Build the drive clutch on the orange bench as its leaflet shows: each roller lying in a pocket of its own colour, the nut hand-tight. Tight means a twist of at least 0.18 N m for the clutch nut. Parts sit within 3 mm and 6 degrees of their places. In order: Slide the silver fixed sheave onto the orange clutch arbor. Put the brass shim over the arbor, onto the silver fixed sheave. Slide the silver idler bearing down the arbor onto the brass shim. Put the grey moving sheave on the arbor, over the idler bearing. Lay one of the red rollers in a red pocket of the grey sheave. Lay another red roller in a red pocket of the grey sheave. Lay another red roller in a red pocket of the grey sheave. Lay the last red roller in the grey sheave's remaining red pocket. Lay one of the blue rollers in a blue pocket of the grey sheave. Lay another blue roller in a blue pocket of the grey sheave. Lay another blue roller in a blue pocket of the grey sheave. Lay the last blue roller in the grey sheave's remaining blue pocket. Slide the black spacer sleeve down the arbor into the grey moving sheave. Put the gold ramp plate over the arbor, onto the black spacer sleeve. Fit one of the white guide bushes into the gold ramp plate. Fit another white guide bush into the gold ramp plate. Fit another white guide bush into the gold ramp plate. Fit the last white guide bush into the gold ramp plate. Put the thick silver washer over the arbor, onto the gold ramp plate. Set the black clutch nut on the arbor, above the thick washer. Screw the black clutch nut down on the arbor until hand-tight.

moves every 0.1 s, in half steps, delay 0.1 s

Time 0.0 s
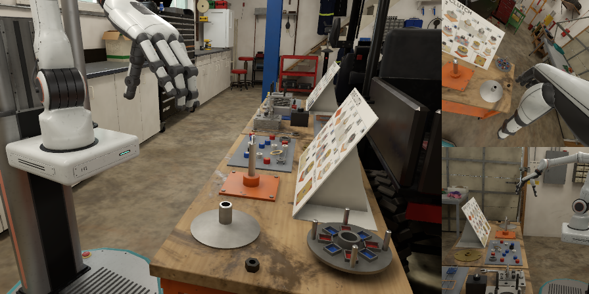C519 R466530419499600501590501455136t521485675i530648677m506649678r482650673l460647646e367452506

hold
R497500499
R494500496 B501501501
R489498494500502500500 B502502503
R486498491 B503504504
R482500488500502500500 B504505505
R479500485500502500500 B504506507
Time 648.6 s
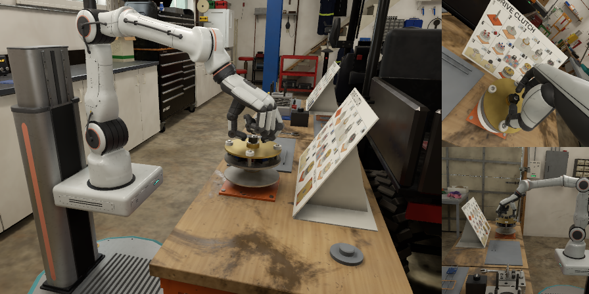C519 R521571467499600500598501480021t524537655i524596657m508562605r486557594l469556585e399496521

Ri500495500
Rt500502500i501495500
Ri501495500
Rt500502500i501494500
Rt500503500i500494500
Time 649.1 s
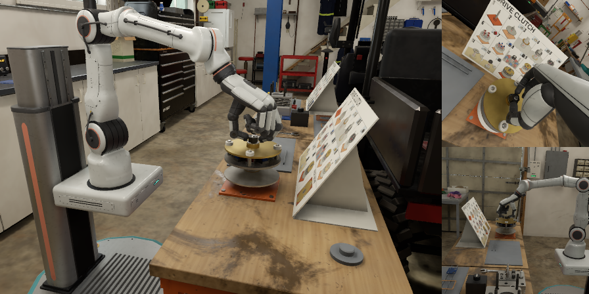C519 R521571467499600501598501480012t524542655i525589657m509562605r486557594l469556585e399496521

Rt500504500i500494500
Rt500499499i500499499
Rt501506497i502493496m500500498r500500498l501500498
Rt502513494i503487492m500500495r500500496l501500496
Rt502518492i503482490r500500496
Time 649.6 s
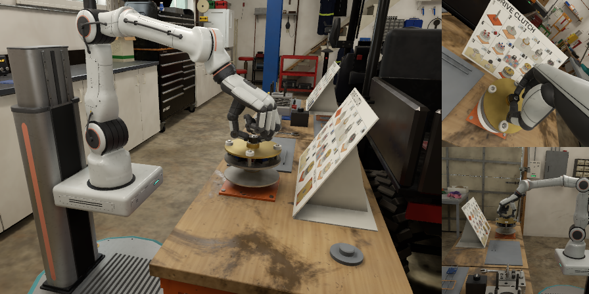C519 R521571467499600500598501480008t525544654i526585656m509562604r486557593l470556584e399496521

R498498501m500500495r500500496l501501496
Rt502518493i503482491m500500496r500500496l501501496
Rm500500496r500500496
Rm500500496r500501496l500501497
Rm500500496r500501496l500501497
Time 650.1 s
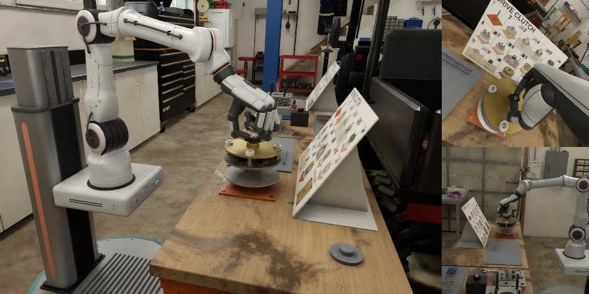C519 R521571467499600500598501480007t524545654i525584657m509562597r486557587l470557578e399496521

Rm500500496r499501496l500501497
Rm500500496r499501496l500501497
hold
Rm500501497r500502498l500501498
hold
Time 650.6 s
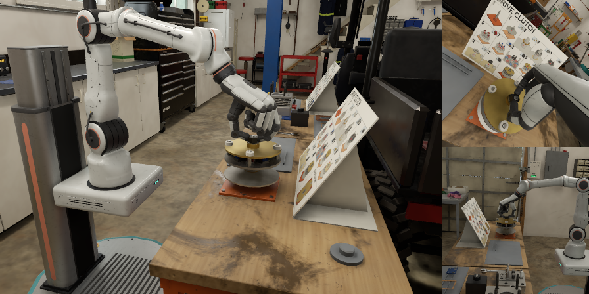C519 R521571467499600500598501480007t524545654i525584657m509562590r486559581l469559573e399496521

Rm500502499r500502499
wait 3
R497498499500502500500
R497498499500504500500
R497498499500506500500
R497498499500506500500
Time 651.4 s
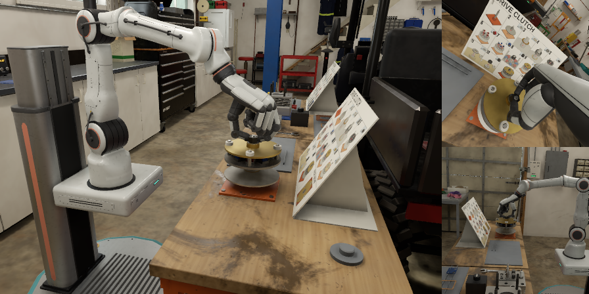C519 R521571467499600501598501478008t524545654i525584657m509564589r486560580l469559572e399496521

R498498501500506500500
R498498501500506500500
R497498499500506500500
R497498499498506501500
R497498499498506501500
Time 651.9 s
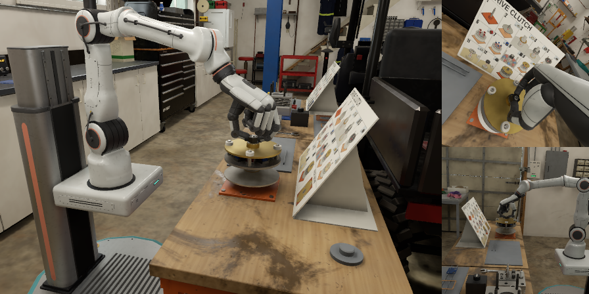C519 R521571468500600501596501473008t523545654i525584657m509564589r486560580l469559572e398496521

R497498499501506502500
R497498499501508502500
R497498499500508500500
R497498499500506500500
R497498499501506502500
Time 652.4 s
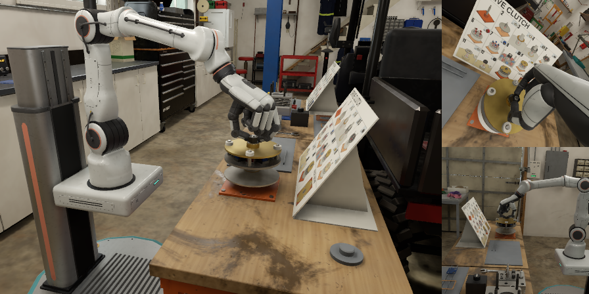C519 R521571468500600500595500468008t522545654i525585657m509564589r486560580l469559572e398496522

hold
R497500499500504500500
hold
R497500499501504502500
hold
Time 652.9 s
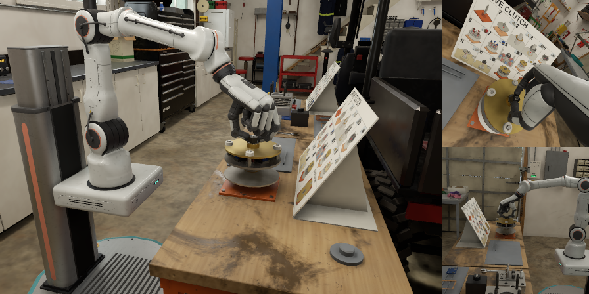C519 R521571468500600501594500466008t522545654i525585657m509564589r486560580l469559572e397496522

R497500499499504503500
hold
Rt507518492r499501499
R497500497501504502500
hold
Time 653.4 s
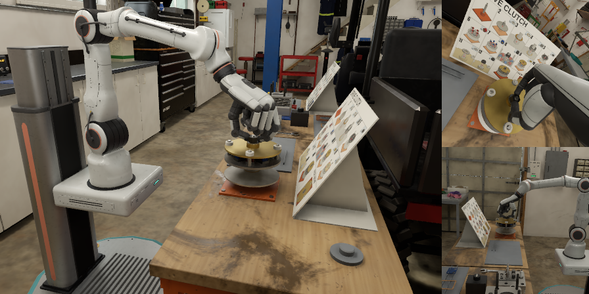C519 R521571468499600500594501465008t522545654i525585657m509564589r486561580l469559572e397496522

R497498499500504500500
R498498501500504500500
R498498501501506502500
R498500501501506502500
R498500501500506500500
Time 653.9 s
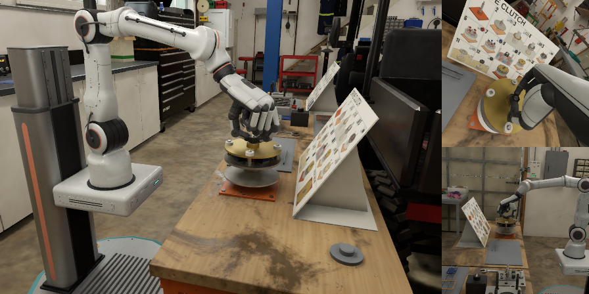C519 R521571468499600501592501462008t523545654i525584657m509564589r485561580l469559572e397496522

R498500501500508500500
hold
R498500501499504503500
hold
R498500501501504502500
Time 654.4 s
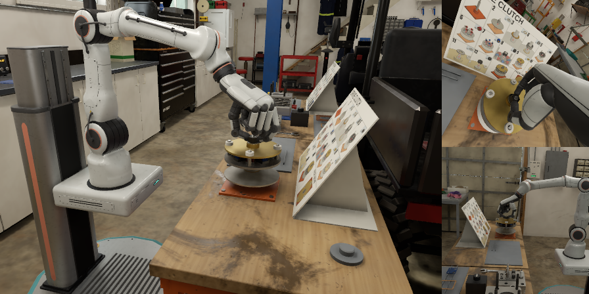C519 R521571468499600500591501458008t523545654i525585657m509564589r485561580l469559572e397496522

hold
hold
R498500501500504500500
hold
R498500501499504503500
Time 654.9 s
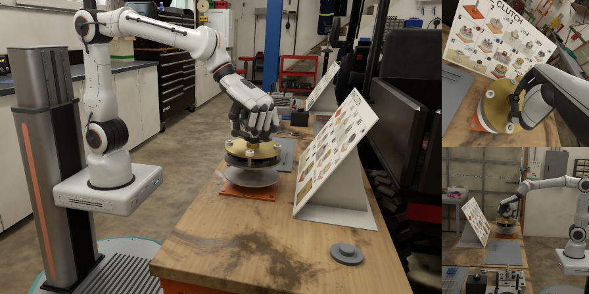C519 R521571468500600501590500457008t522545654i525585657m509564589r485561580l469559572e397496522

R498500501499504503500
hold
R498500501500504500500
R498500501500506500500
R498500501501508502500
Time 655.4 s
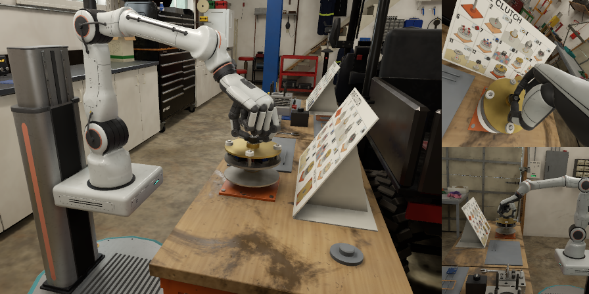C519 R521571468500600500589500455008t522545654i525585657m509564589r485561580l469559572e397496522

hold
hold
R498500501500504500500
hold
R498498501501504502500
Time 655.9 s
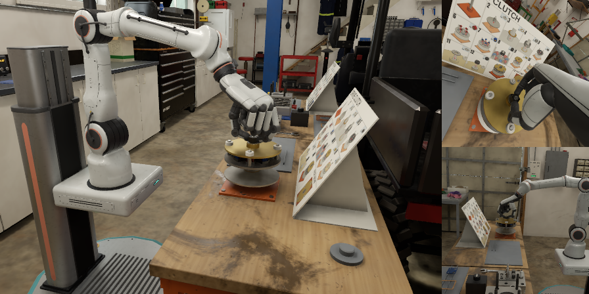C519 R521571468500600501588501453008t522545654i525585657m509564589r485561580l469559572e397496522

Rt508518492
R498498501498504501500
R498498501498506501500
hold
hold
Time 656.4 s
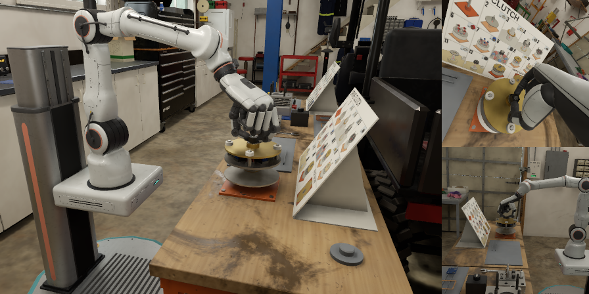C519 R521571468499600500587501451008t522545654i525585657m509564589r485561580l469559572e397496522

R498498501500504500500
hold
R498498501500504500500
hold
R498498501501504502500
R498500501501506502500
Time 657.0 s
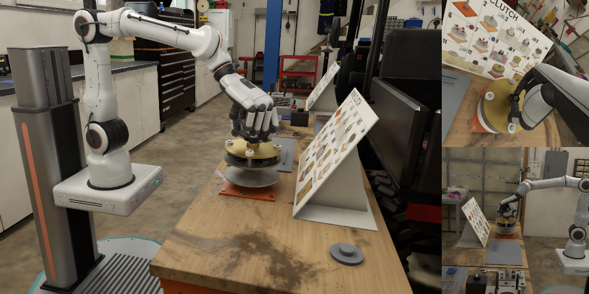C519 R521571468500600501587501450008t522545654i525585657m509564589r485561580l469559572e397496522

hold
R498498501500504500500t509519492
R498498501500506500500
R498498501498508501500
R498498501498508501500
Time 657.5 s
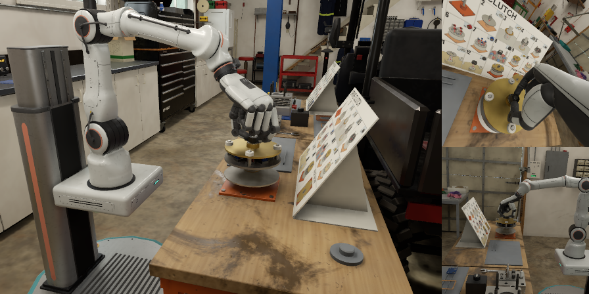C519 R521571468500600501585501448008t522545654i525585657m509564589r485561580l469559572e397496522

R498500501500508500500
R498500501500508500500
R498498501500508500500
hold
hold
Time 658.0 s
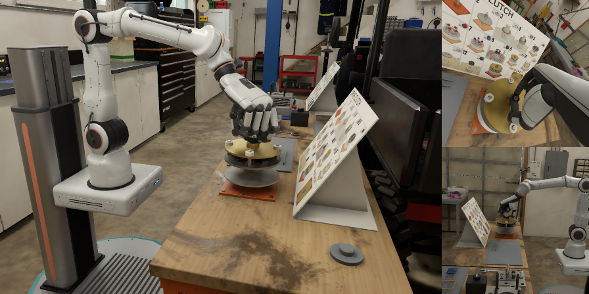C519 R521571468500600501582501443008t522545654i525585657m509564589r485561580l469559572e397496522

R498498501500500500500
hold
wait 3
Rt506511496i502489495
Rt501502499i500498499
Rt500499500i500501500
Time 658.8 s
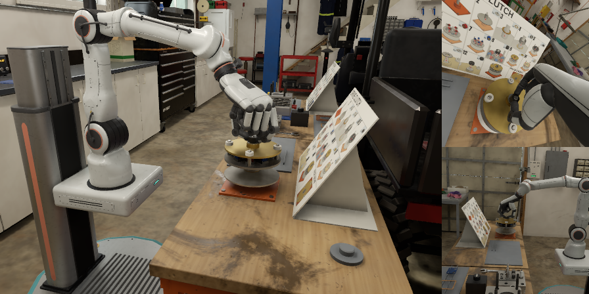C519 R521571468500600501583501444008t522545654i525585657m509564589r485561580l469559572e397496522

Rt500498500i500501500
Rt501498500i500502500
Rt501497500i500502500
Rt501492502i499509499m500499505r500498503l501498503
Rt500491500i498513499m500499508r500499505l500498505
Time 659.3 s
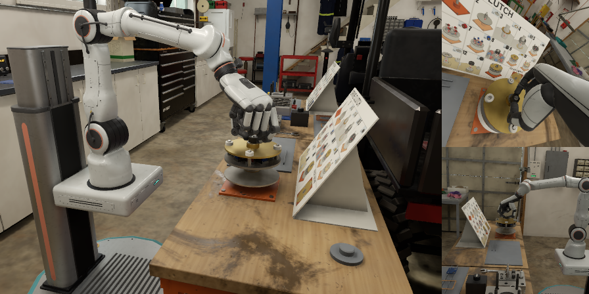C519 R521571468500600501582501443013t523542654i525588657m509564589r485561580l469559572e397496522

Rt500494500i498509499m500499508r501496507l501497508
Rt500499499i499503500m500500508r500498508l501498507
Rt501501500m500499508r500499507l500500504
Rr500501505l500500502
Rr500500503l500500503
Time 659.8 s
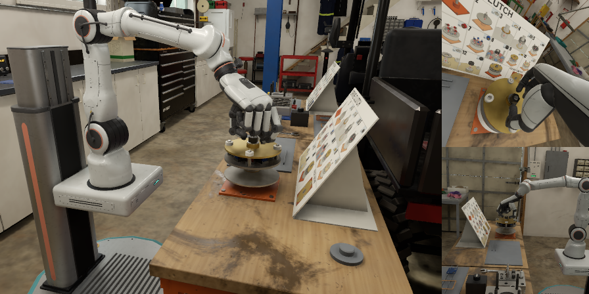C519 R521571468500600501582501443025t523535655i524599656m509562602r486557590l469556581e396496522

Rm500500501r500500502l501500502
Rm500500501l501500502
Rr500500501l501499501
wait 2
R498482501t499496502i499504502
R497464499t497491511i498509512
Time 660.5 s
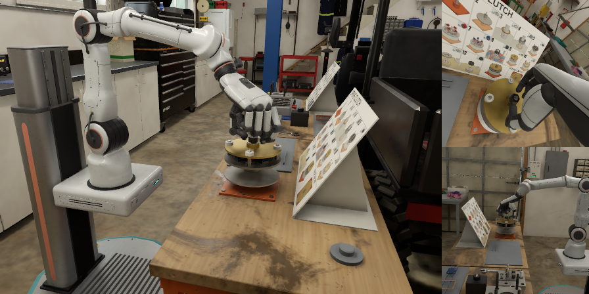C519 R520570468500600501582501443024t524535655i524598657m509562605r486557594l470555585e396496522

R496444495500498500500t497488518i498510520
R491438486500494500500t501485518i499514517
R478444471500488500500t502490510
R464456455500482500500t500495504
R456466443500478500500t501498501
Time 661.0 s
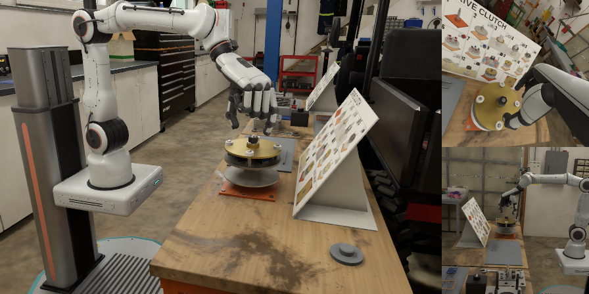C519 R517556463500600500586500449051t523516676i521617678m509562605r486557594l470555585e395496523

R453470440500476500500t501499500
R453474442501476502500t499499500
R453472442501478502500
R455472441501478502500
R455472441500476500500
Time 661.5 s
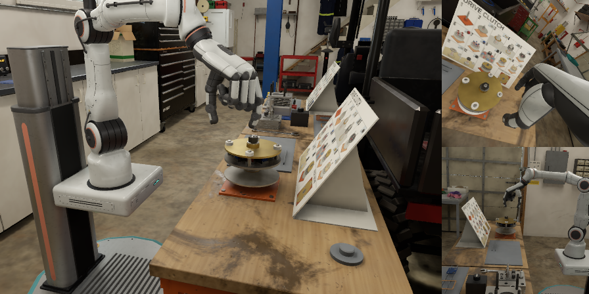C519 R504548447500600501595501469053t522515677i521617678m509562605r486557594l470555585e396496523

R457474445498478501500
R462478451499482503500
R472484462501486502500
R482490475501490502500
R490494489
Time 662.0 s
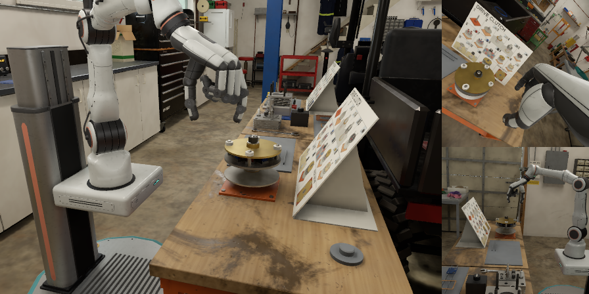C519 R495543435500600500599500485053t521515677i521617678m509562605r486557594l470555585e401496517

hold
hold
hold
hold
hold
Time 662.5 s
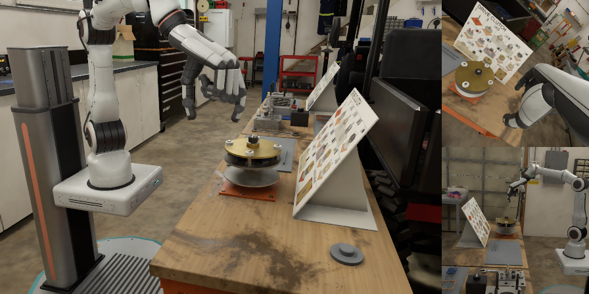C519 R494542433499600500599501487053t521515677i521617678m509562605r486557594l470555585e402496515

hold
hold
hold
hold
hold
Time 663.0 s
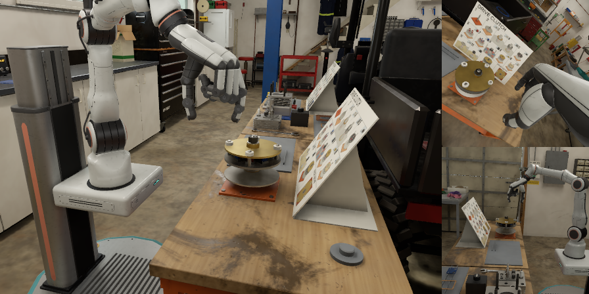C519 R494542433499600500599501487053t521515677i521617678m509562605r486557594l470555585e402496515

done
